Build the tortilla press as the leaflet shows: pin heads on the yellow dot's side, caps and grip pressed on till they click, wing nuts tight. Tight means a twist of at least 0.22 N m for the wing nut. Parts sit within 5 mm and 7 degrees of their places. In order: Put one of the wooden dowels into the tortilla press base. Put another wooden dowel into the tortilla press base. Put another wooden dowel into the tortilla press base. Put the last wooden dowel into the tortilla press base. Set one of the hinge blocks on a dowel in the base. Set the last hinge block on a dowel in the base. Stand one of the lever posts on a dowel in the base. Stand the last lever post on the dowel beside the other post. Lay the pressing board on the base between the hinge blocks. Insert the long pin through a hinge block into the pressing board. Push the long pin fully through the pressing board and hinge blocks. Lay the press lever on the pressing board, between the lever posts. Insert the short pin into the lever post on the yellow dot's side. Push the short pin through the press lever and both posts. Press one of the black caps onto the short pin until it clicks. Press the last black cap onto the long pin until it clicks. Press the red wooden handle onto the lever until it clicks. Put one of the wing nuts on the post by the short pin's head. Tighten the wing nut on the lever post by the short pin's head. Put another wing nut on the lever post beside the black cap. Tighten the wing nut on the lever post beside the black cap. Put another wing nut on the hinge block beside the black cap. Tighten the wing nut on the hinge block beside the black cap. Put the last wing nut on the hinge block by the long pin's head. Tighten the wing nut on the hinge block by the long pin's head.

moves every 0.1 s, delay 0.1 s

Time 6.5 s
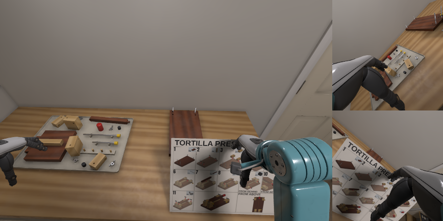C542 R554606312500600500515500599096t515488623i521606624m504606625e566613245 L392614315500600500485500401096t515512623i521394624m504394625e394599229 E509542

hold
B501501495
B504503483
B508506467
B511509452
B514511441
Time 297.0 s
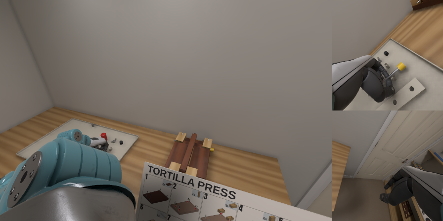C532 R607552233500600500586500551007t515531624i515563625m507544574e606545164 L418652391500600500465500406000t517465606i519444608m506457575e411588300 E560531

Lt500500499i500501499m500500499
Lt501497498i501503498m500500497
Li501503498
Lt501496498i501504498m500500497
Lt500496499m500500497
Lm500500497
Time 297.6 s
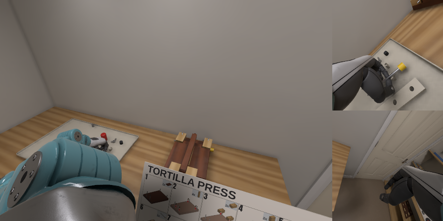C532 R607552233500600500586500551007t515531624i515563625m507544574e606545164 L418652391500600500465500406000t518464605i519445607m506456572e411588300 E560531

Lm500500497
Lm500500497
Lm500500497
L500497500
L500494500m500500497
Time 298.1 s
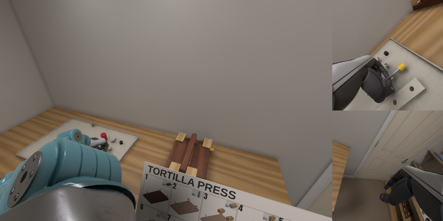C532 R607552233500600500586500551007t515531624i515563625m507544574e606545164 L418652391500600500465500406000t518464606i519446607m506456567e411588300 E560531

L500492500
L499492500
L499492500i500504498m500499499
L500492500
L501492500
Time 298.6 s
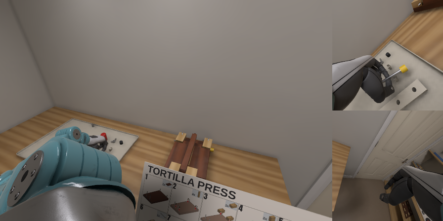C532 R607552233500600500586500551007t515531624i515563625m507544574e606545164 L418648391500600500465500406000t517464606i519446608m506456564e410586299 E560531

L500493500
hold
hold
hold
L504501503498491503500
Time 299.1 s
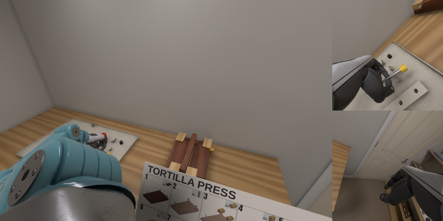C532 R607552233500600500586500551007t515531624i515563625m507544574e606545164 L418645391500600500465500406000t517464606i519446608m506455563e409585299 E560531

L509501507496481505500
L519500514495475507500
L530497519495473507500
L544491522495474507500
L553484522494476506500
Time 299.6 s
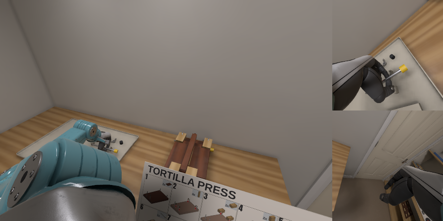C532 R607552233500600500586500551007t515531624i515563625m507544574e606545164 L426646396493599492496492400000t517464606i519446608m506455563e413586306 E560531

L558476520495480505500
L559471517495483504500
L559467513495486502500
L557463511495489501500
L555459509495491501500
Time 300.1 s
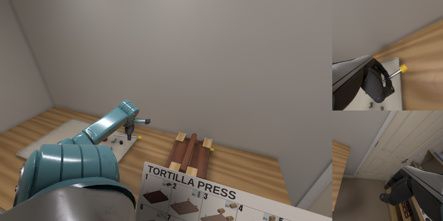C532 R607552233500600500586500551007t515531624i515563625m507544574e606545164 L455633405489597480531484406000t517464606i519446608m506455563e429585329 E560531

L552456507496492500500
L548455505496493499500
L544454503496495499500e533472527
L540452501496496498500e532472523
L537450499496497498500e535477518
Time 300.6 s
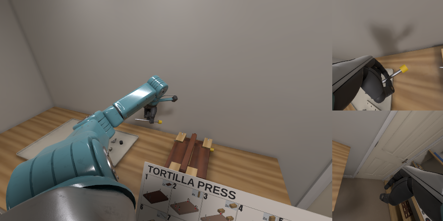C532 R607552233500600500586500551007t515531624i515563625m507544574e606545164 L481611408492595471544477413000t517464606i519446608m506455563e447573347 E560531

L534453497496499497500e529474515
L529460494496501497500e516466512
L523465493497501497500e508462510
L523468488497502496500e503464506
L530472474495505494500e501468504
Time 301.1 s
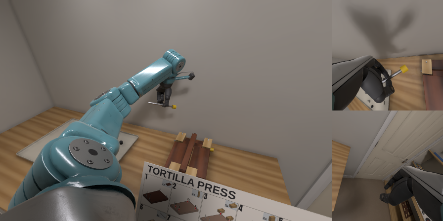C532 R607552233500600500586500551007t515531624i515563625m507544574e606545164 L497588406496593465545470416000t517464606i519446608m506455563e458557355 E560531

L536481460494508494500e497475501
L537501452494510494500e496489500
L535519450495511494500
L534532450496511495500
L534538452496511495500
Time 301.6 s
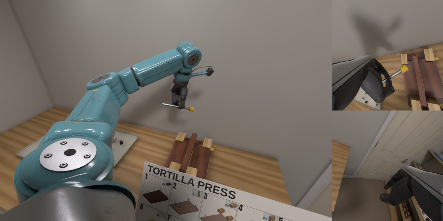C532 R607552233500600500586500551007t515531624i515563625m507544574e606545164 L514584386499591458529460413000t517464606i519446608m506455563e457548356 E560531

L533542454497511495500
L533544455497510495500
L532545457497510496500
L532546459497511496500
L531546461498511496500
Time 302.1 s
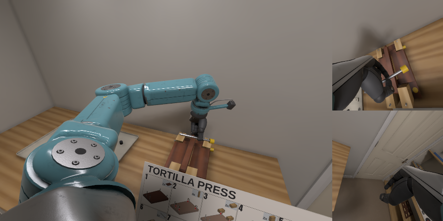C532 R607552233500600500586500551007t515531624i515563625m507544574e606545164 L531605362497588453510454412000t517464606i519446608m506455563e462556356 E560531

L527540466498510496500
L515524480
L505508494500502499500
hold
hold
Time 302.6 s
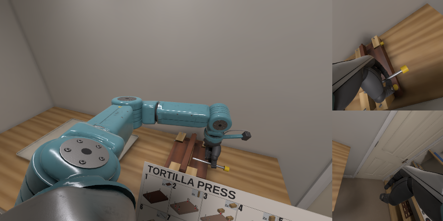C532 R607552233500600500586500551007t515531624i515563625m507544574e606545164 L542621349495587452496451413000t517464606i519446608m506455563e470564354 E560531

hold
hold
L510516488499506498500e507505499
L518531478498512496500
L518534479498513497500
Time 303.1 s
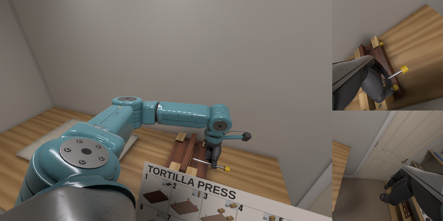C532 R607552233500600500586500551007t515531624i515563625m507544574e606545164 L543623347494587452493451413000t517464606i519446608m506455563e471565354 E560531

L511527488499510497500
L505516495
L501505498
hold
hold
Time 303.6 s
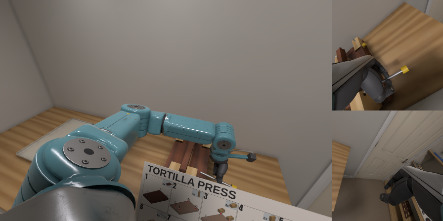C532 R607552233500600500586500551007t515531624i515563625m507544574e606545164 L548634341490587451479450416000t517464606i519446608m506455563e475570352 E560531

hold
L500500501499499497500
L500501501497498494500t502497498
L499501501497497492500
L499500501497497492500
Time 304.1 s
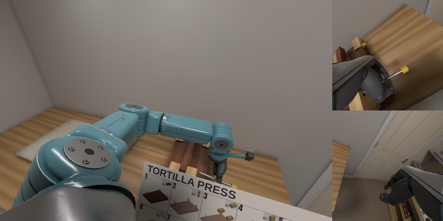C532 R607552233500600500586500551007t515531624i515563625m507544574e606545164 L549634341495586449478450417000t518464606i519446608m506455563e473570353 E560531

L499500501498498495500
hold
hold
hold
hold
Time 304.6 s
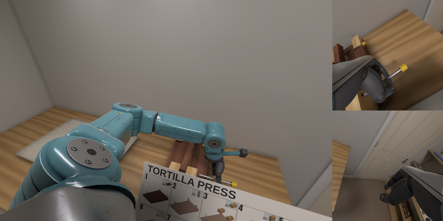C532 R607552233500600500586500551007t515531624i515563625m507544574e606545164 L549635342503585447476449417000t519464605i519446608m506455563e469569353 E560531

L500500499499504497500
L500500499498508494500
L500500500498507495500
hold
L500500500
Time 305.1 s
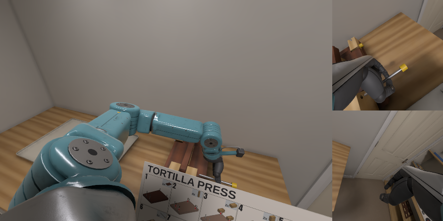C532 R607552233500600500586500551007t515531624i515563625m507544574e606545164 L549635341503584445467449420000t519464605i519446608m506455563e466569353 E560531

hold
Lt500497499
L498500500
L496501501
L494501502
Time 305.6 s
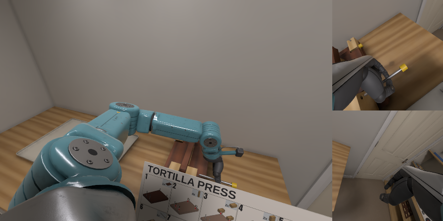C532 R607552233500600500586500551007t515531624i515563625m507544574e606545164 L548635341503583445467449421000t519464606i519446608m506455563e466569353 E560531

L493500503
L493500503
L494500503
L495500502
hold
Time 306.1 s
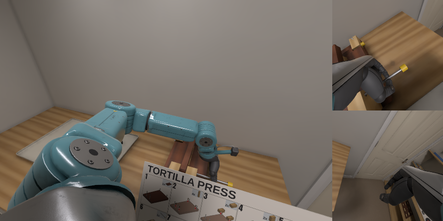C532 R607552233500600500586500551007t515531624i515563625m507544574e606545164 L545635342503583445467449421000t519464606i519446608m506455563e463567353 E560531

hold
hold
L494500502
L487500505
L485500505
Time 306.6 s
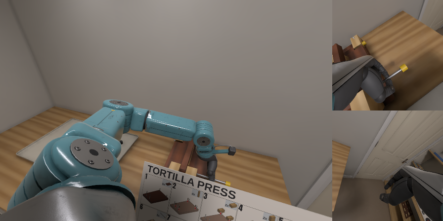C532 R607552233500600500586500551007t515531624i515563625m507544574e606545164 L543635343503583445467449421000t519464606i519446608m506455563e461567353 E560531

L487500505
L490500504
L492499503
L492499503
L492500503
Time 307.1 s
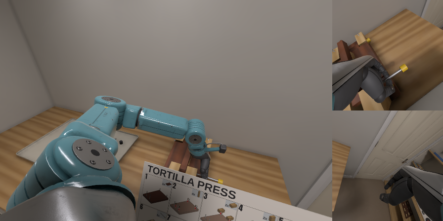C532 R607552233500600500586500551007t515531624i515563625m507544574e606545164 L537635345503583445467449421000t519464606i519446608m506455563e456564353 E560531

L492500503
L493500503
L494500502t499497499
L495500501
hold
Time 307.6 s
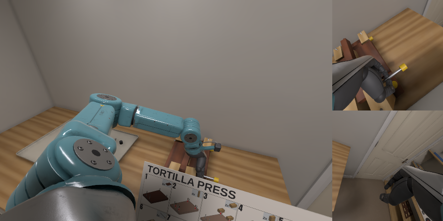C532 R607552233500600500586500551007t515531624i515563625m507544574e606545164 L534635347503583445467449421000t518464606i519446608m506455563e453562353 E560531

hold
hold
L503501499
L509501496
L514500494
L516499495
